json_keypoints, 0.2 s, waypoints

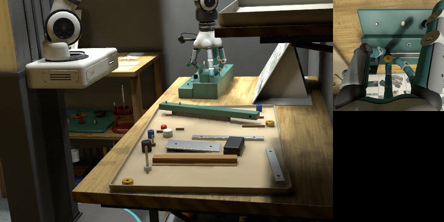R 503 229 87, 0 0 -100, 85 53 0, 35, tips 0 -25 146, 111 -36 131, 15 20 146, -15 20 146, -111 -36 131. Base. Camera 764 -1410 438, -24 93 -29, 97 24 -6
{"arm": {"points": [502.4, 228.9, 206.6, 479.6, 214.6, 86.5, 526.0, 243.5, 86.7], "thumb": [0.0, -25.1, 146.1], "index": [111.3, -35.9, 130.7], "middle": [15.1, 20.3, 146.3], "ring": [-15.0, 20.5, 146.4], "little": [-111.1, -36.3, 130.8]}, "base": [0.0, 0.0, 0.000]}

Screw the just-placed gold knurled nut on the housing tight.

{"arm": {"points": [502.3, 229.1, 206.5, 480.6, 215.5, 86.4, 524.5, 242.7, 86.5], "thumb": [0.0, -23.1, 146.1], "index": [112.3, -36.9, 128.7], "middle": [13.2, 18.3, 146.3], "ring": [-13.1, 18.5, 146.4], "little": [-113.0, -36.9, 129.5]}, "base": [0.0, 0.1, 0.000]}
